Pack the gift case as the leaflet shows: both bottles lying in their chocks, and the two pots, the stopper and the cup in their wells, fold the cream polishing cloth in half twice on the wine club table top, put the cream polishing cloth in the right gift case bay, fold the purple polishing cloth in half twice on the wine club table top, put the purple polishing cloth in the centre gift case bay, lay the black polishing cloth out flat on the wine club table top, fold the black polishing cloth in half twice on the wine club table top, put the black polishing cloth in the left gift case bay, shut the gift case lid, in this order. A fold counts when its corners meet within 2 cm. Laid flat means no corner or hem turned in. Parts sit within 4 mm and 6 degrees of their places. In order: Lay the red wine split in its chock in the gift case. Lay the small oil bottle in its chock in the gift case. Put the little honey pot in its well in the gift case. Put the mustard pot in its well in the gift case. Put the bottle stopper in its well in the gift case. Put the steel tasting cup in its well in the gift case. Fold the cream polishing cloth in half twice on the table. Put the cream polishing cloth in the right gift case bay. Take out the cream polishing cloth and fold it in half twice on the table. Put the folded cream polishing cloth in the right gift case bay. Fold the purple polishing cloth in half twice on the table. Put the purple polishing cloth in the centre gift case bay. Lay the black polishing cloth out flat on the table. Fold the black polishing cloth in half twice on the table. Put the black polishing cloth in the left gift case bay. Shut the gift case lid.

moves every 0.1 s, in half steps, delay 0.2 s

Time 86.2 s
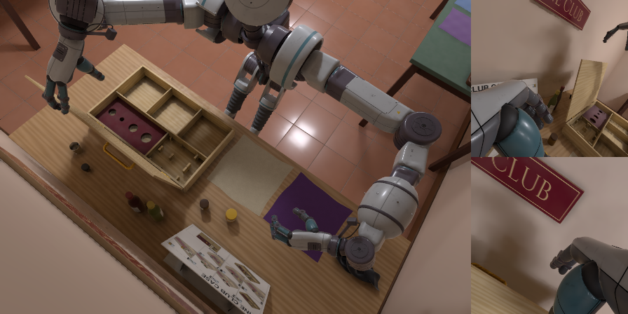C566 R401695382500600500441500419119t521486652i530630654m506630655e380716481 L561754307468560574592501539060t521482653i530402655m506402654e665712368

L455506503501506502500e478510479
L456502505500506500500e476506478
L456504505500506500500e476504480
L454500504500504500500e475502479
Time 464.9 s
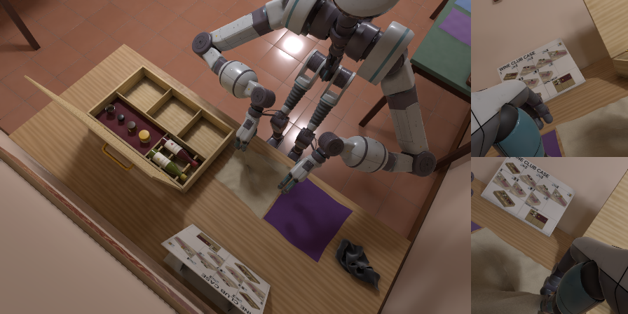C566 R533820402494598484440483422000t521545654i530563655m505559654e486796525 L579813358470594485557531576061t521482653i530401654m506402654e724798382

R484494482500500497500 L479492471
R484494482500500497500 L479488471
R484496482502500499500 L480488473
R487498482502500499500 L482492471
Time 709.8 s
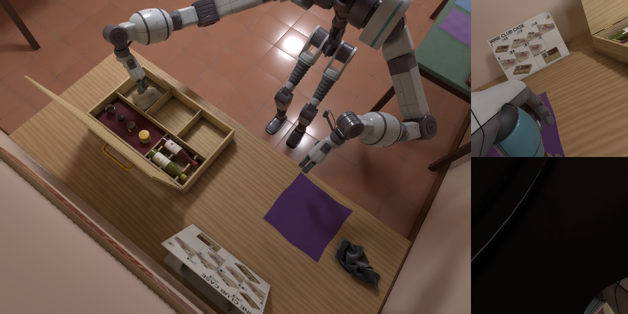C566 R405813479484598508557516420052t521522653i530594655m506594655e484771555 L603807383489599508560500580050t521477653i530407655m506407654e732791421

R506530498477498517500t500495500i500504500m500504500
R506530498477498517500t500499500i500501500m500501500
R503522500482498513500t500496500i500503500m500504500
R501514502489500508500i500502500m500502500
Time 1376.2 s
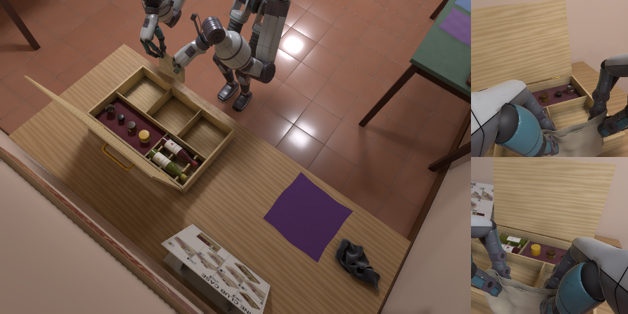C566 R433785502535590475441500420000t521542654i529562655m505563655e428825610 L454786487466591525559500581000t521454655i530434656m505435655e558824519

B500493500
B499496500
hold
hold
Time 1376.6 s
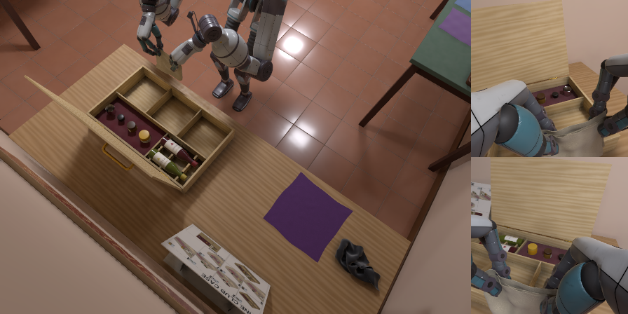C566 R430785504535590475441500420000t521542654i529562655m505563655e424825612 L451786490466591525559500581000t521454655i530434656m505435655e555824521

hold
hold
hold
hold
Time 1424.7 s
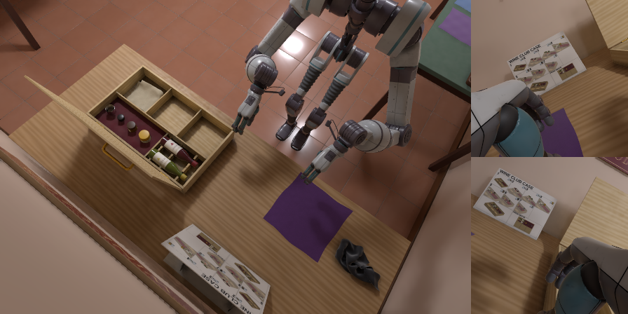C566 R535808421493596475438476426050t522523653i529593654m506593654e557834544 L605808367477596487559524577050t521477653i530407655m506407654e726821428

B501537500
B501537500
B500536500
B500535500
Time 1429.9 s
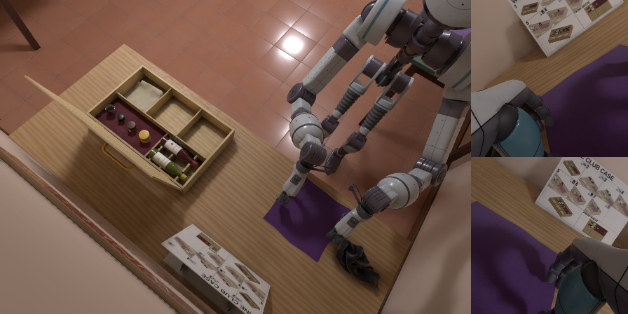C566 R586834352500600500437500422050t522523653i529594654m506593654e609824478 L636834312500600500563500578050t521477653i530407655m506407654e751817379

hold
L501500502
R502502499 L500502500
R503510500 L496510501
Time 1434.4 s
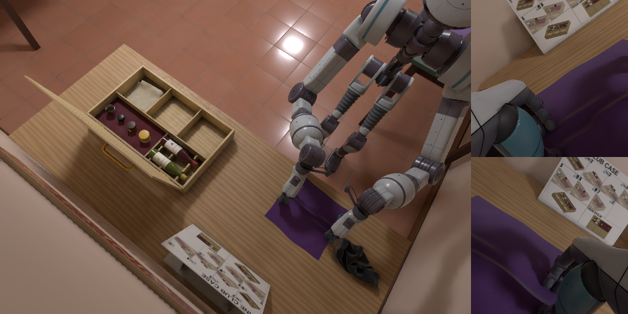C566 R587840352501600500437500422028t521533653i529581655m506581655e611826480 L635840312500600500563500578031t522469654i530417655m506418654e750818381

Rt500506500i500495500m500495500 Lt500495499i500507499m500505500
Rt500505500i500493500m500495500 Lt500495499i500507499m500505500
Rt500506500m500495500 Lt500495500i500507500
Rt500506500i500494500m500495500 Lm500505500
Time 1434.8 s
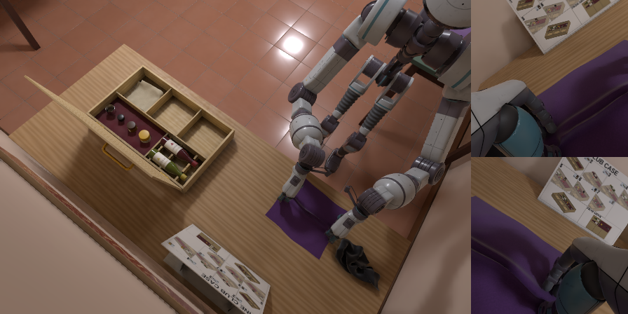C566 R587840352501600500437500423017t521538654i529575655m506575655e611826480 L635840312500600500563500578020t522463653i530424655m506423654e750818381

R499508498t500506500i500492500m500494500 Lt500496500i500505500m500505500
Rt500506499i500492499m500494499 Lt500495500i500507499m500505500
Rt500508499i500492498m500494499 Lt500494500i500507500m500505500
R499506498t500507499m500495500 Li500506500m500505500
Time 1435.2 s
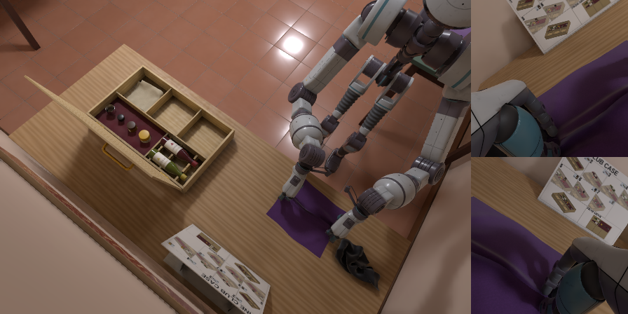C566 R587840352501600500437500423005t521543654i529567656m506568655e611826480 L635840312500600500563500578010t522460653i530429655m506429654e750818381

R499506498t500502499m500496500 Lt500494500i500506500m500505500
Rt500504499i500498500m500501500 Lt500493499i500505499m500505500
Rt501509498i500496499m500499499 Lt500493499m500505500
Rt502514497i500493498m500498499 Lt500493499
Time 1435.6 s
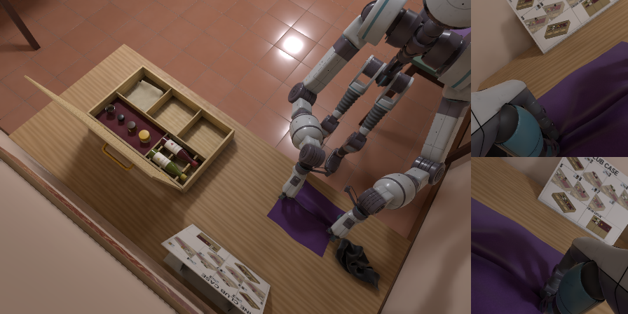C566 R587840352501600500437500422000t521543654i529561654m506563655e611826480 L635840312500600501563499578000t522455654i530437655m506435655e750818381

R499508498t502516495i500490496m500496498 Lt500493500
Lt500495499i500503499
Lt500490497i500506498m500504498
Rt502516495 Lt501485495i499509497m500505498
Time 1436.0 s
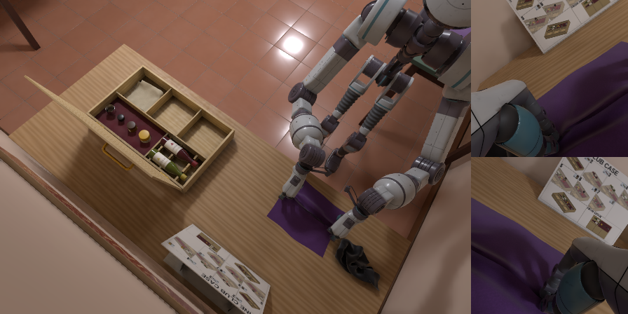C566 R587840352501600500437500422000t521545654i530561654m506563654e611826480 L635840312500600501563499578000t522452655i530438655m506438655e750818380

Lt501485495i499509497
hold
hold
hold
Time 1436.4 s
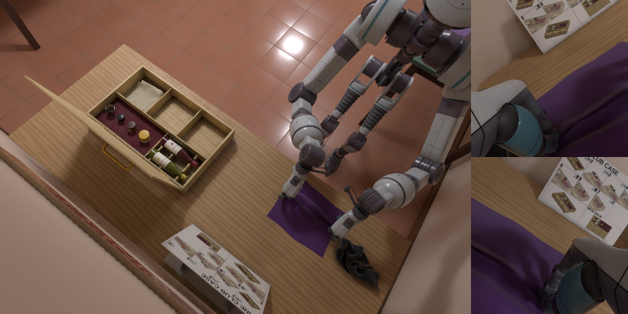C566 R587840352501600500437500422000t521545654i531560654m506562653e611826480 L635840312500600501563499578000t521450654i530439654m506441654e750818380

R498500501 L502502499
R498492501 L502494499
R497484500 L500484497501500502500
R497476500 L500476500
R498470501 L501472502500500503500
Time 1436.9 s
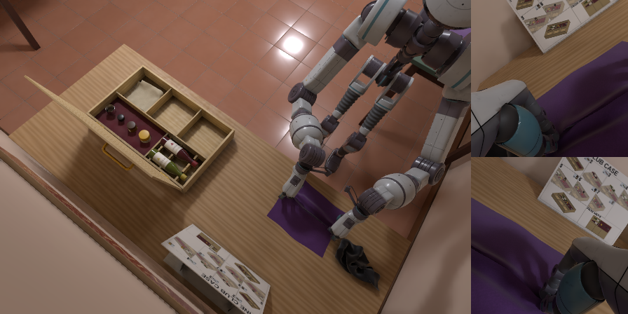C566 R587839352501600500437500422000t520545654i531560654m506562653e611826480 L635839312501600501563499578000t520450654i530440654m506442654e750818380

R500472503499500498500i499497499 L501472502m500501499
R501470502499498498500 L503472500501500502500
R501470502498498497500 L504470502502498503500
R498468501498498497500 L503468505502498503500
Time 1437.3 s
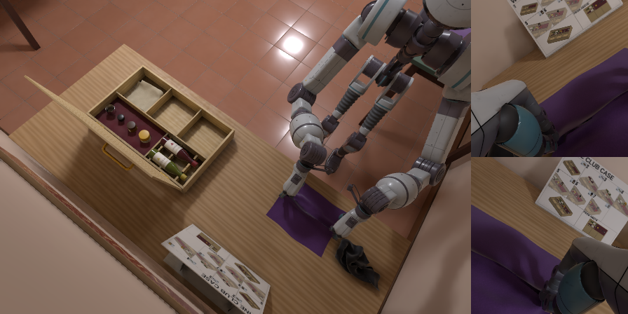C566 R587833352501600499437500422000t520548653i530555652m506562653e610825479 L635834312499600501563500578000t520450654i530440654m506443653e750817379

R498468501498498497500 L503466508502498503500t501499500i500496501m500493502
R500464503498498497500 L502466506504498502500
R499464506498498497500 L503466505505498504500m500494501
R499466506497500495500 L503466505i500497500
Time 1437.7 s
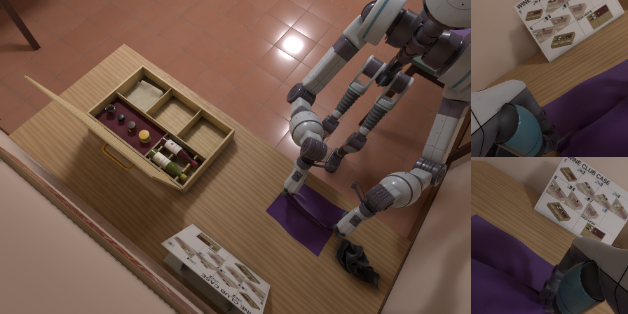C566 R587827353503600498438500422000t520549653i530557653m506563653e608823477 L635827313497600502562501578000t520450654i530440654m506442653e750816378

R499466506498500494500 L505466507502500503500
R503464508498498497500 L506464508502498503500
R502462510 L506464513502498503500
R505462514497498500500 L507462517
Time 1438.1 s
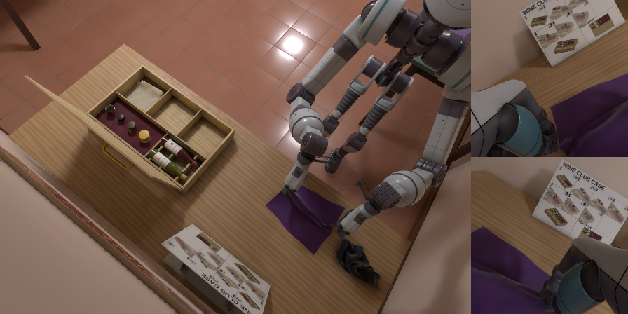C566 R587820354506600496438500421000t520549653i530557653m506563653e607822476 L636820315494600504562500579000t520451654i529439654m506436654e749815377

R505462518 L507464520501500502500
R507462520499500498500 L508462521500500503500
R505460521499500498500 L509462523500498503500
R505460521497500500500 L509460523500498503500
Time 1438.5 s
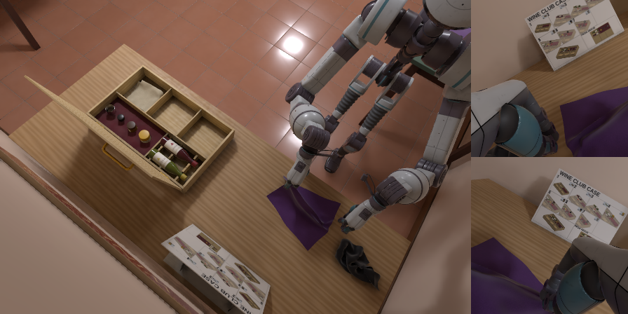C566 R588812356506600494440499420000t520549653i530557653m506563653e606821476 L637812318492600505561501579000t520451654i529439654m506436654e749814376

R506460523497498500500e486494505 L507462524
R506462523e486492505 L507462524501500502500
R504464519499500498500 L506462523
R505472514499500498500 L504470517501498502500
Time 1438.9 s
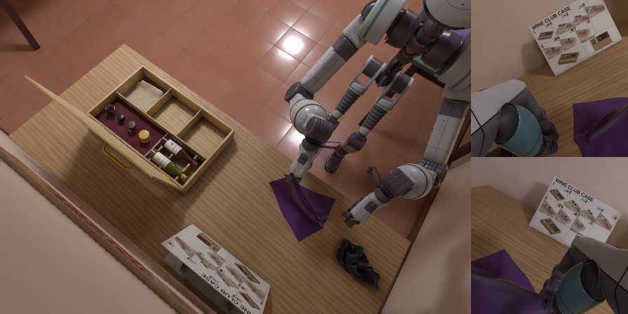C566 R589803361507599492440498420000t520549653i530557653m506563653e604820477 L639804322490599504560503580000t520451654i529439654m506436654e750814376

R504482509 L505482511
R502492506 L503492505
hold
hold
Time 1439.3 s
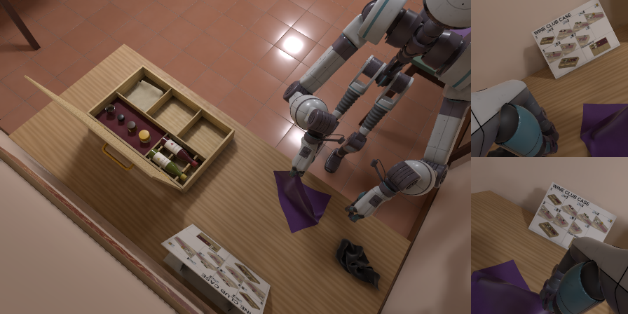C566 R590797364507599491440497420000t520549653i530557653m506563653e603819477 L640798326488599504559503581000t520451654i529439654m506436654e749813375

hold
hold
L500500500
hold
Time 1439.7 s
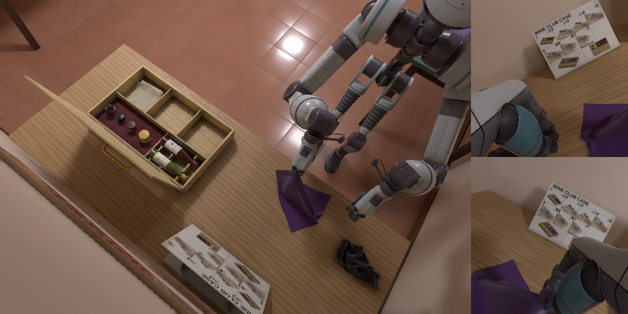C566 R590797364508599491440497420000t520549653i530557653m506563653e602819477 L640798326489599505559503581000t520451654i529439654m506436654e749813375

hold
hold
hold
hold
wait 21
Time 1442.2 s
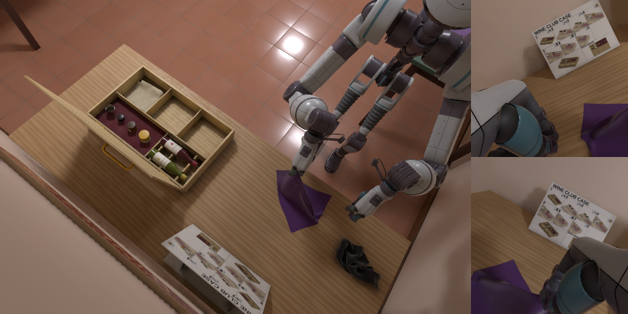C566 R590797364507599491440497420000t520549653i530557653m506563654e602819477 L640798326489599505559503581000t520451654i529439654m506436654e749813375

hold
hold
hold
hold
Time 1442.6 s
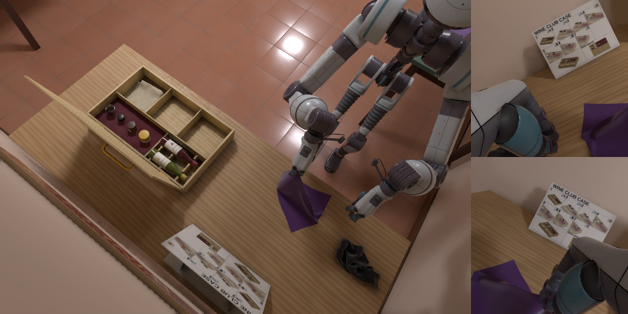C566 R590797364507599491440497420000t520549653i530557653m506563654e602819477 L640798326489599505559503581000t520451654i529439654m506436654e749813375

hold
hold
hold
hold
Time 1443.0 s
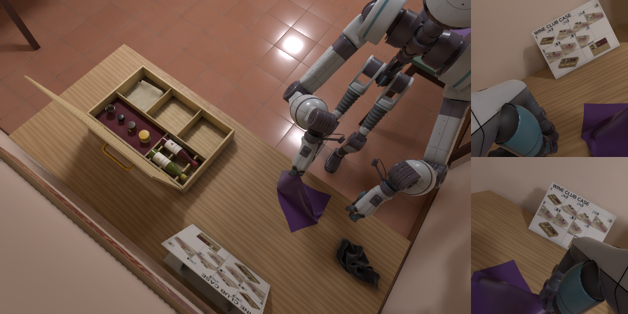C566 R590797364507599491440497420000t520549653i530557653m506563654e602819477 L640798326489599505559503581000t520451654i529439654m506436654e749813375

hold
hold
hold
hold
hold
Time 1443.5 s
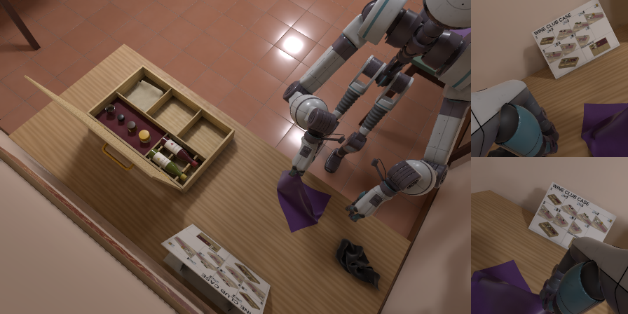C566 R590797364507599491440497420000t520549653i530557653m506563654e602819477 L640798326489599505559503581000t520451654i529439654m506436654e749813375

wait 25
R493502505498498501500 L498500501500502503500
R487506509 L500502503498502504500i501494502
R481508515500496500500 L499504506499504506500t501499499i500495501m500499500
R481508518501496502500 L499504506499504506500t501498499i500496500
R480510521501496502500 L499504506499504506500t501502499i500493500m500496500
R479512522501496502500 L499504506497504507500t501500500i500499500m500499500
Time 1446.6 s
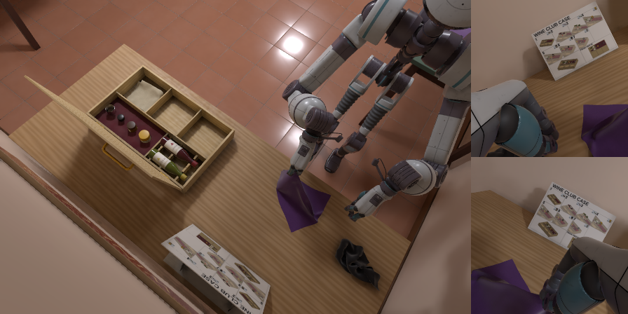C566 R588798366507599491441497419000t520549653i530557653m506563654e602819479 L640798327486599504560505580000t520450654i530435655m506436654e750814376

R478512520501494502500 L499504506497504507500t501504500i500497500m500496500
R477512519 L497504507499504506500t500502500m500498500
R477512519500496500500 L494506509499504506500t500505500i500495499m500495500
R475514520501496502500 L491508511499504506500t500501500i500499500m500499500
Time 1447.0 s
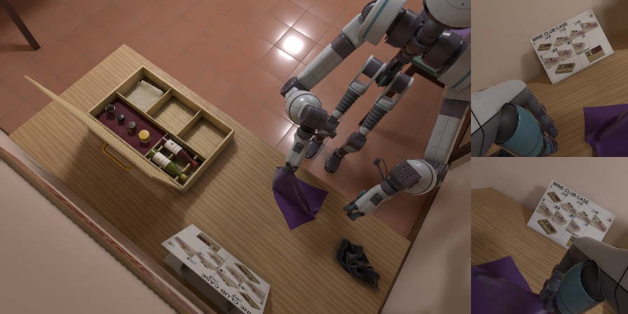C566 R583800370506599492444496417000t520549653i530557653m506563654e599820484 L640799328482598503562509578000t521451653i530432655m506433654e752816378

R478516520 L488510514499504506500t500504500i500496500m500496500
R478518520501498502500 L486508515497504507500t500502500i500499500m500498500
R478518520501498502500 L484508516497504507500t500505500i500495500m500495500
R478518520501498502500 L484508519498504504500t500501500i500499500m500499500
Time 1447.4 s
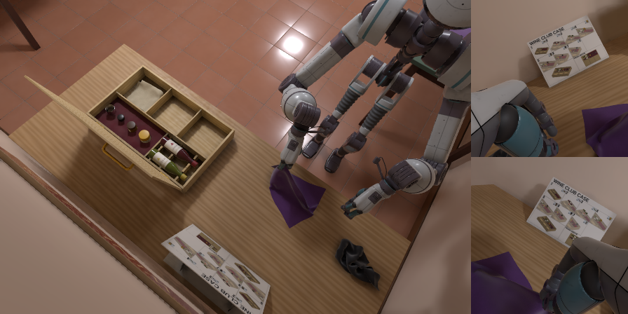C566 R578803374505600492447496416000t520549653i530557653m506563654e598821490 L638800330479598503564512576005t521455653i530429655m506429654e753818380

R479518519501498502500 L484510519498504504500t500504500i500496500m500496500
R479518519502498503500 L484510516499504506500t500501500i500499500m500499500
R484514516501498502500 L488508514t500504500i500496500m500496500
R490508510501498502500 L491502509500502503500i500497500
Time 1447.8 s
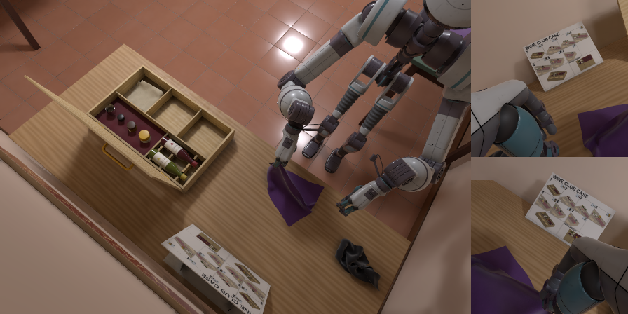C566 R574807378504600493448496415000t520549653i530557653m506563654e596822495 L634802334475597502566515574012t521458653i530426655m506426654e753820383

R495504506 L496502505
hold
R500500500
hold
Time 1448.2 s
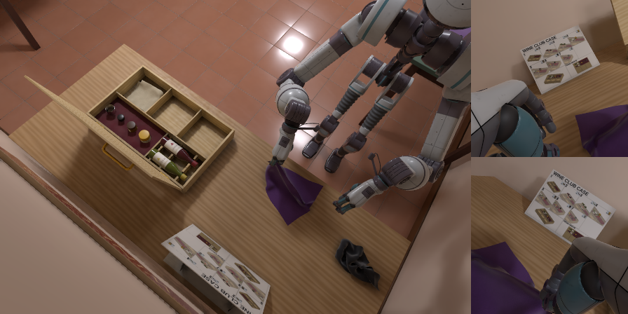C566 R571809381503600494449497414000t520549653i530557653m506563654e596822499 L632803336473596502567517573019t521462653i530422654m506422654e753822384

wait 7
R495504503 L493500505500502500500
R489508508 L486502508501504502500
R480514514 L479504512501504502500
R478518518 L477504516502506503500
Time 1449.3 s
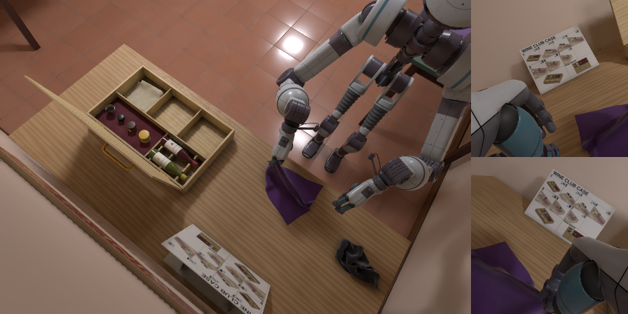C566 R571809381503600494449497414000t520549653i530557653m506563654e595822499 L632803336473596502567517572020t521462653i530422654m506422654e753822385

R477520519 L475502517502506503500
R478518518 L475504517504506502500
R478518518 L475504517503506500500
R478520518 L477504519501506502500
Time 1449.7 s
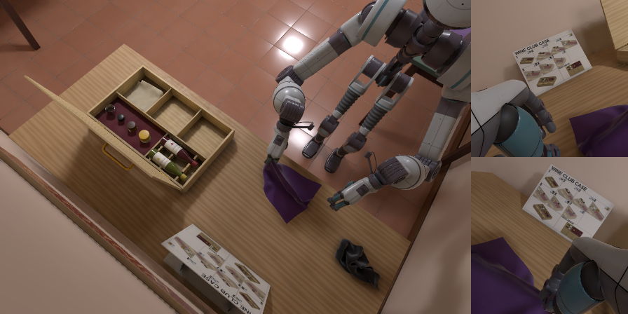C566 R566813385503600494449497414000t520549653i530557653m506563654e595822503 L627804339471596505570517570020t521462653i530422654m506422654e750822385

R477520519 L475502520502506503500
R477518519 L474504518502506503500
R478518518 L474504518504506502500
R478518518 L475506517504506502500
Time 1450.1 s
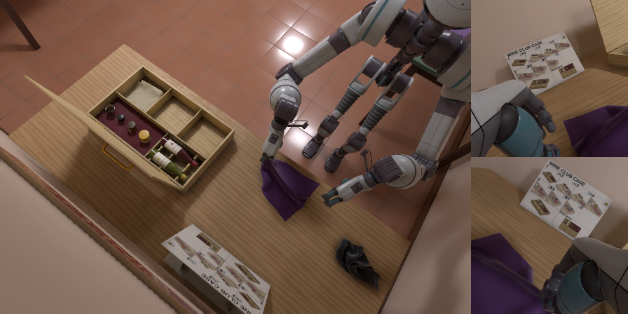C566 R562817388503600494449497414000t520549653i530557653m506563654e595823508 L622804344470595508572517567020t521462653i530422654m506422654e747823386

R483514514 L480504514501506502500
R489508508 L487504509501504502500
R495504503
hold
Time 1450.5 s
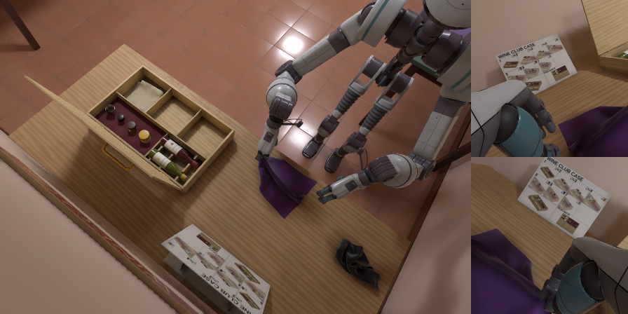C566 R558820392503600494449497414000t520549653i530557653m506563654e595823513 L617805347470595511575517564020t521462653i530422654m506422654e743823387

L500500500
hold
R500498500
R502494499 L499506506497498500500
R505488497 L496512512494494499500e506508508
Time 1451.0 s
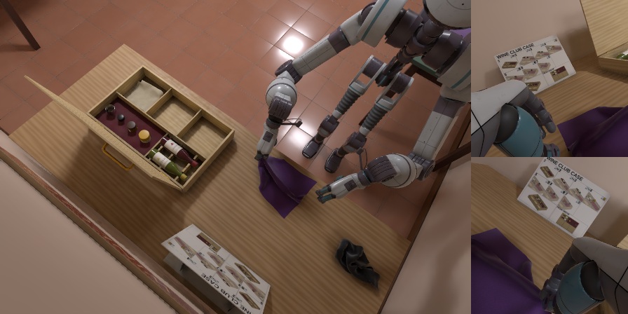C566 R557820392503600494449497414000t520549653i530557653m506563654e594823513 L616806347469595511575517564020t521462653i530422654m506422654e743823387

R508482497500502500500 L497520519493490500500
R509478496 L496522522492488499500
R512476496 L496524525492486499500
R512476496 L493524525492486499500
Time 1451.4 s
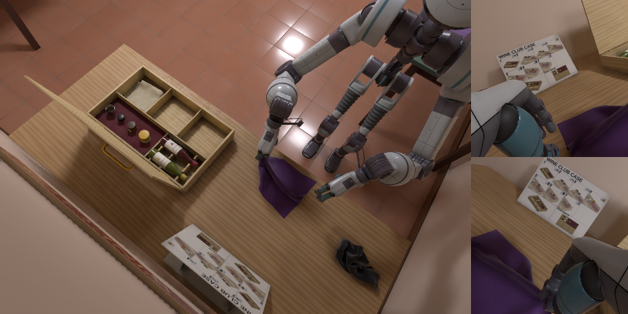C566 R558818391503600494449497414000t520549653i530557653m506563654e594823512 L616808349469595507573518566020t521462653i530422654m506422654e744825389

R511476495500502500500 L492528527492488499500
R511476495 L493528525491488497500
R512478496 L493530522492490499500
R512480496 L490530517494490499500
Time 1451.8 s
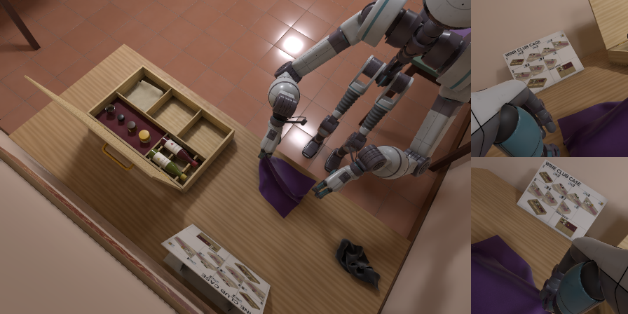C566 R560813391503600494448496415000t520549653i530557653m506563654e593822510 L615813354470595499566522572020t521462653i530422654m506422654e743829395

R515482497500502500500 L490532514496494498500
R517480496498502501500 L490530510498496497500
R517482496498502501500 L490534507499496498500
R517482496498502501500 L489536508499496498500
